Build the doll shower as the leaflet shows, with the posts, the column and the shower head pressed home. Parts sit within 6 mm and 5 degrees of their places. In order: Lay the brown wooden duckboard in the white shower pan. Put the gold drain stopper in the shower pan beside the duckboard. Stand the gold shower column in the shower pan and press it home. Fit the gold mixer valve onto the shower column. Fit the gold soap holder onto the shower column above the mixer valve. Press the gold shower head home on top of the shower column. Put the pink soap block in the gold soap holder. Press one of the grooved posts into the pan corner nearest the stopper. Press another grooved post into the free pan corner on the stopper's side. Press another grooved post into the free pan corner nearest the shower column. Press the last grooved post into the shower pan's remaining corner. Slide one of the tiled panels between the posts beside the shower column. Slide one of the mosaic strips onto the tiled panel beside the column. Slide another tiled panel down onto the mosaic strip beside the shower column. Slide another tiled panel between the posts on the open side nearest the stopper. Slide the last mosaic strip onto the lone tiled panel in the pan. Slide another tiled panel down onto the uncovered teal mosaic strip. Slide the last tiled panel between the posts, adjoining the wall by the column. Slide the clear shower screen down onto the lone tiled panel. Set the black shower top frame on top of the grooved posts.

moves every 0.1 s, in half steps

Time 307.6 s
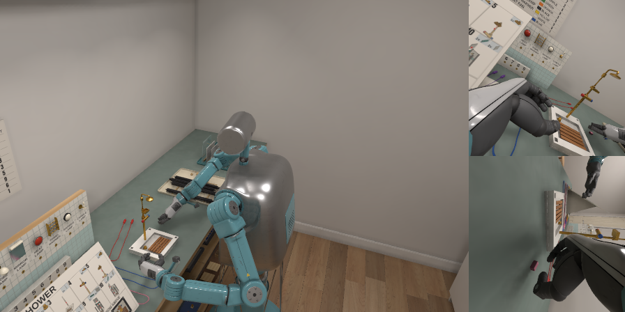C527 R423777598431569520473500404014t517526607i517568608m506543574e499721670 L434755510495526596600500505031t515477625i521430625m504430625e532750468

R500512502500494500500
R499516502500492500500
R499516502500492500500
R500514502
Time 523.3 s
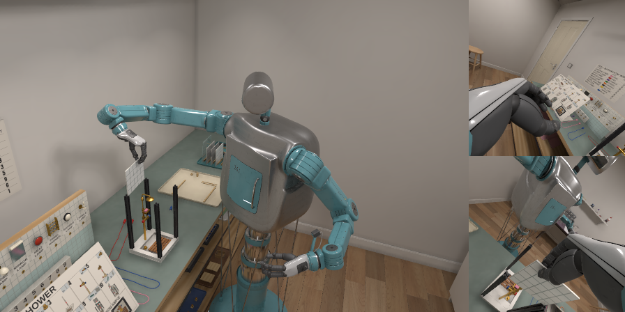C527 R410676568506600498595493470000t514540624i519553625m504554625e425645626 L542713467416526547549500587031t515477625i521430625m504430625e624703531

R502508506m501494497
R500506504
R500504502
hold
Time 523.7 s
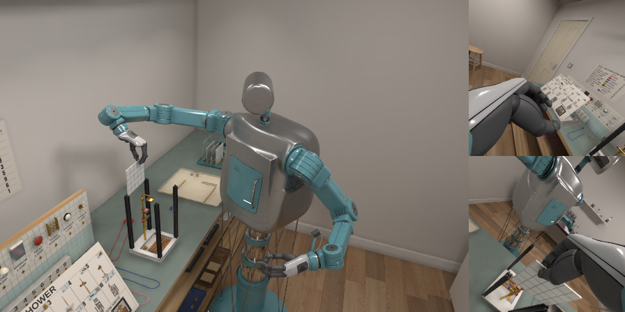C527 R411677569506600498595493470000t514540624i519552625m504554625e425645627 L542713467416526547549500587031t515477625i521430625m504430625e624703531

hold
hold
Rt500517493i501487494
Ri501488495m500495498
Rt500516494i500489495
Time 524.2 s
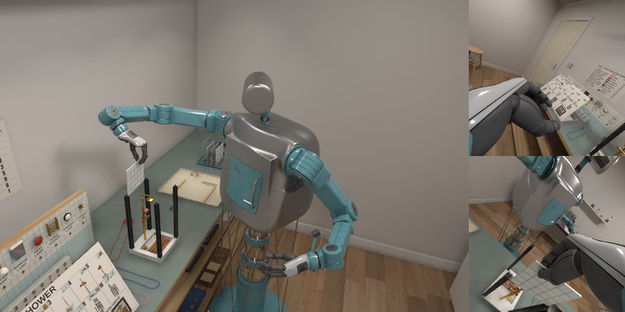C527 R411677569506600498595493470000t514539624i522552625m505554625e425646627 L542713467416526547549500587031t515477625i521430625m504430625e624703531

Rt500516494i499491496
Rt500515494
hold
Rm500496498
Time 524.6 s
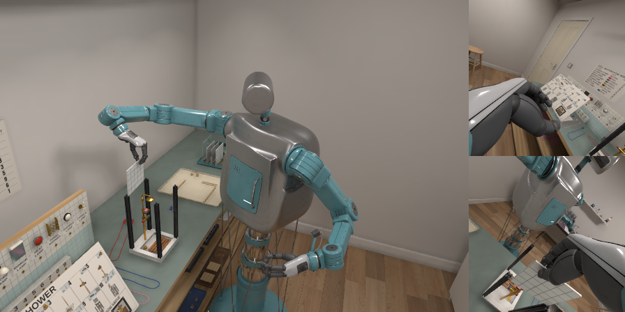C527 R411677569507600498595493470000t514539624i522552625m504554625e425646627 L542713467416526547549500587031t515477625i521430625m504430625e624703531

Rt500515495i498491497
hold
hold
hold
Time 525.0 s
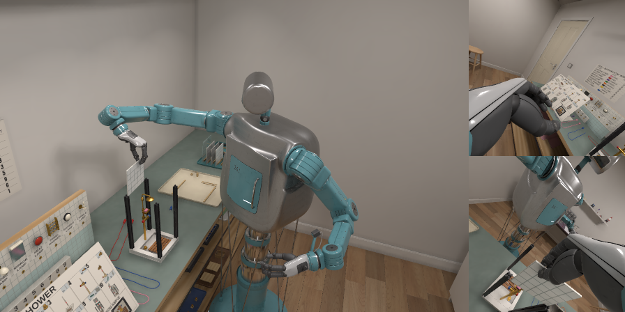C527 R411677569507600498595493470000t514539624i520553626m504554625e425646627 L542713467416526547549500587031t515477625i521430625m504430625e624703531

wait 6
Rt501514495i500490496
R502500502500502500500
R502500502500504500500
R502500502500504498500
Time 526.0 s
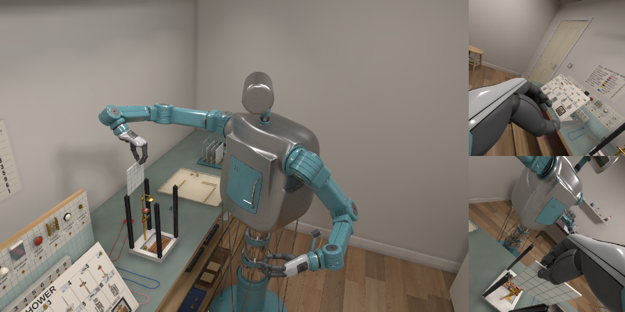C527 R411677569507600498594493468000t515539624i522552626m504554625e426646628 L542713467416526547549500587031t515477625i521430625m504430625e624703531

R504502502500506498500
R504504502500508496500
R504504502500508496500
R502502502500508496500
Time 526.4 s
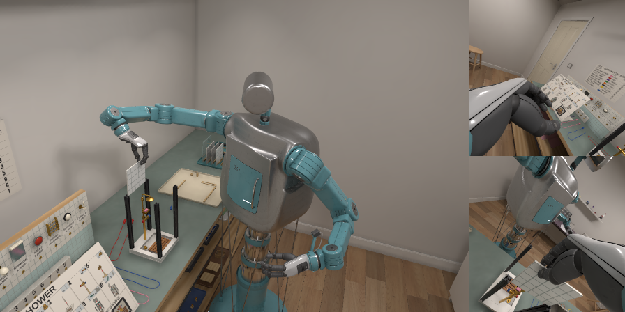C527 R412678570509600497592491463000t515539624i522552626m504554625e426646629 L542713467416526547549500587031t515477625i521430625m504430625e624703531

R504502502500508498500t502514495i499491496
R504502504
R502504504500502498500
R500504504
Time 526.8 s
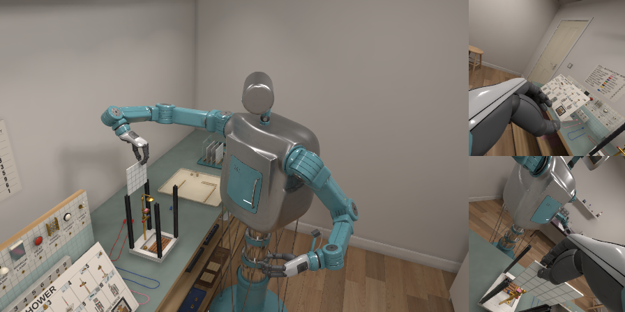C527 R413679570510599496591489460000t515539624i522553625m504554625e427647631 L542713467416526547549500587031t515477625i521430625m504430625e624703531

hold
hold
R500498500
R498496498
R498494494
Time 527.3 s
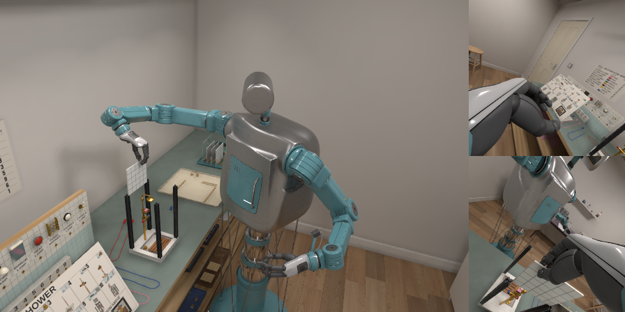C527 R412678571510599497591489460000t515539624i522552625m504554625e427647631 L542713467416526547549500587031t515477625i521430625m504430625e624703531

R498494494
R500494494
R500494496
R498492498496500502500
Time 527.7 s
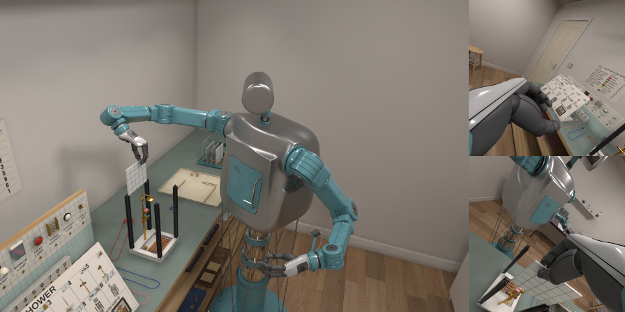C527 R412677569510599497591489460000t515539624i522552625m504554625e426646630 L542713467416526547549500587031t515477625i521430625m504430625e624703531

R498494498494500502500
R500496500496500502500t502515494m500495497
R500496500496500502500
hold
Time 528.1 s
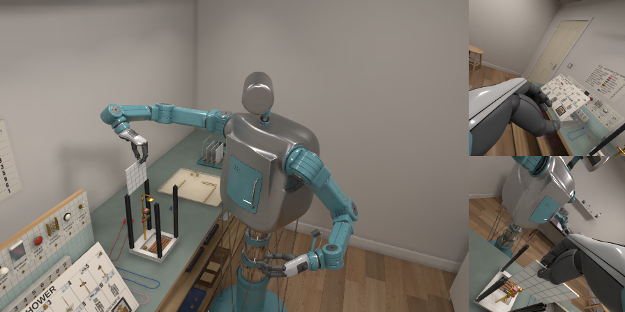C527 R412676569509599494591489460000t515539624i522553625m504554625e426646631 L542713467416526547549500587031t515477625i521430625m504430625e624703531

hold
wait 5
R500500502
R498500504
R496500504500498500500
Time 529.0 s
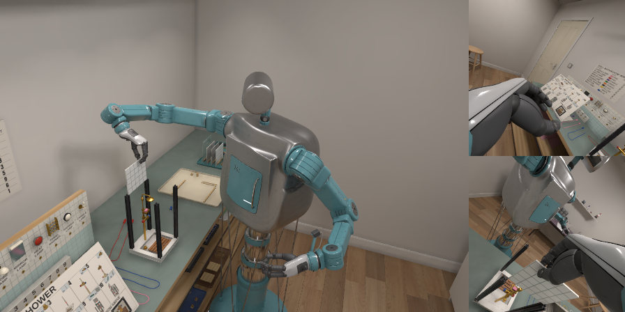C527 R412676569508599493591489461000t515539624i522552625m504554625e427646631 L542713467416526547549500587031t515477625i521430625m504430625e624703531

R496500504t503514495
hold
hold
hold
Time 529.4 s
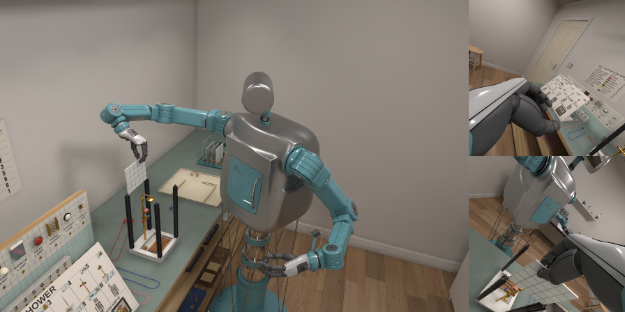C527 R411676570508599493592489461000t516539624i522553625m504554625e427646631 L542713467416526547549500587031t515477625i521430625m504430625e624703531

hold
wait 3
R498498500498498500500
hold
R498498500498496502500
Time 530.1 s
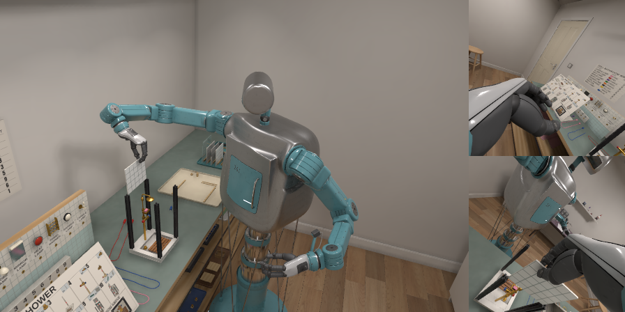C527 R411676570508599492592489462000t516539624i522553625m504554625e426646631 L542713467416526547549500587031t515477625i521430625m504430625e624703531

hold
hold
hold
hold
hold
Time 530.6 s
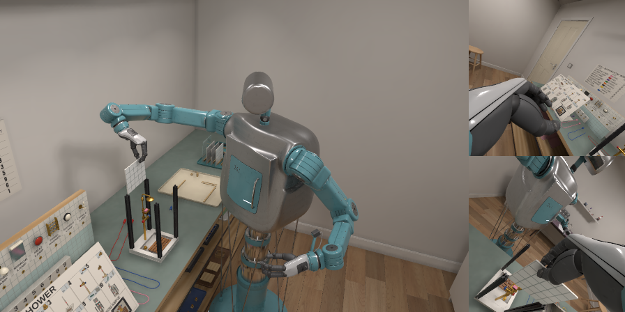C527 R411676570508599492593490464000t516539624i522553625m504554625e426646631 L542713467416526547549500587031t515477625i521430625m504430625e624703531

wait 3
R500500500498500500500
hold
R502500500
hold
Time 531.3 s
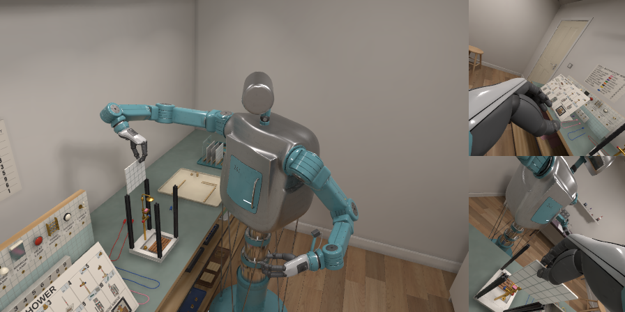C527 R411676570508599491593490464000t516539624i522553625m504554625e427646631 L542713467416526547549500587031t515477625i521430625m504430625e624703531

hold
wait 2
Ri498490496
hold
hold
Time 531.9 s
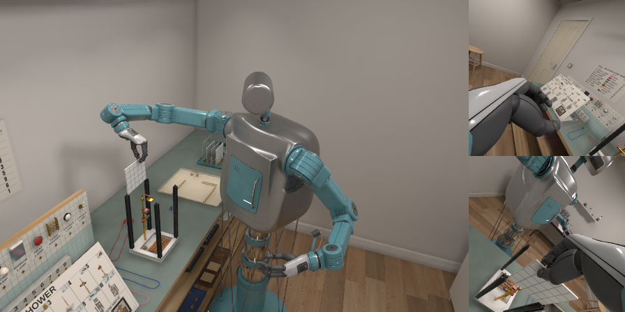C527 R411676570508599491593490464000t516539624i521553625m504554625e427646631 L542713467416526547549500587031t515477625i521430625m504430625e624703531

hold
R498500500
R498502500
R500504500
